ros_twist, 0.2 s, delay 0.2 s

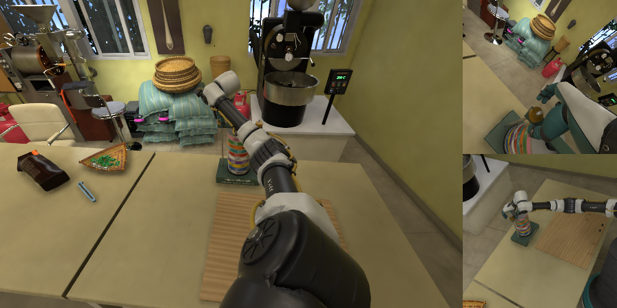R 432 -735 324, 1 -1 -100, 61 -79 1, 56, tips 16 13 124, 24 84 125, 7 84 125, -10 40 66, -21 39 60. Base. Head -62 38. Camera 32 -83 748, 37 -69 -63, -88 -47 0

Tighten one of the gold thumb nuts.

twist: {linear: {x: 0.000, y: 0.000, z: 0.000}, angular: {x: 0.01, y: 0.01, z: 0.00}}
gripper: {position: 0.059}
thumb: {thumb_x: 0.000, thumb_y: 0.000, thumb_z: 0.000}
index: {index_x: 0.000, index_y: 0.000, index_z: 0.000}
middle: {middle_x: 0.000, middle_y: 0.000, middle_z: 0.000}
ring: {ring_x: 0.000, ring_y: 0.000, ring_z: 0.000}
little: {little_x: 0.000, little_y: 0.000, little_z: 0.000}
cmd_vel: {linear: {x: 0.000, y: 0.000}, angular: {z: 0.00}}
head: {pan: 0.00, tilt: 0.00}
